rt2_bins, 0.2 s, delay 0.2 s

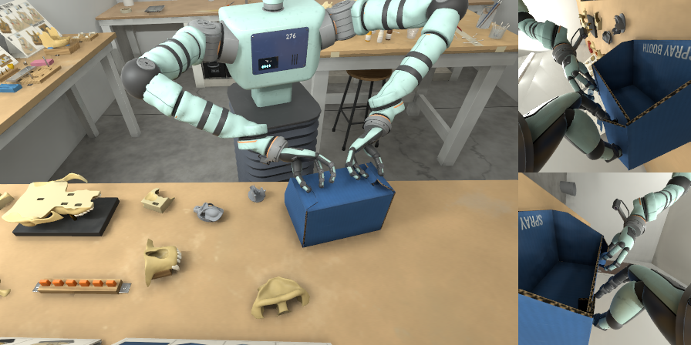R 543 -54 156, 83 15 -54, 4 95 32, 32, tips 4 14 103, 17 46 105, 3 71 105. L 548 74 157, 82 -7 -57, 3 100 -8, 36, tips 7 -6 103, 17 -40 101, 3 -71 105. Base. Camera 993 -299 655, -72 16 -67, 26 96 -4

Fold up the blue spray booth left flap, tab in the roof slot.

0 128 128 128 128 128 128 138 128 128 128 128 128 128 128 128 128 128 129 127 128 128 128 156 128 128 128 128 128 128 128 128 128 128 128 128
